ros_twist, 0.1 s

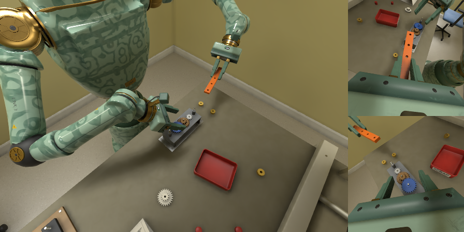R 470 -21 118, 38 67 -64, 87 -49 1, 66. L 453 233 146, 19 -74 -65, -97 -24 0, 21. Base. Camera 677 -265 588, -39 42 -82, 73 68 0

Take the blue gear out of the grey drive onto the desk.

right_twist: {linear: {x: -0.012, y: -0.019, z: -0.140}, angular: {x: -0.01, y: -0.09, z: -0.09}}
right_gripper: {position: 0.066}
left_twist: {linear: {x: 0.000, y: 0.000, z: 0.000}, angular: {x: 0.00, y: 0.00, z: 0.00}}
left_gripper: {position: 0.015}
cmd_vel: {linear: {x: 0.000, y: 0.000}, angular: {z: 0.00}}
